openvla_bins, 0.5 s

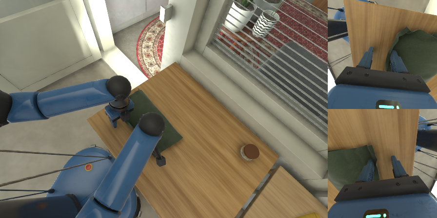R -78 159 651, -20 51 84, -74 49 -47, 50. L -183 48 693, -20 50 84, 73 -49 47, 50. Base. Camera 679, 9 -43 -90

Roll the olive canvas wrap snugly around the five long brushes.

119 134 124 128 128 128 136 116 132 125 128 128 128 135 128 128 128
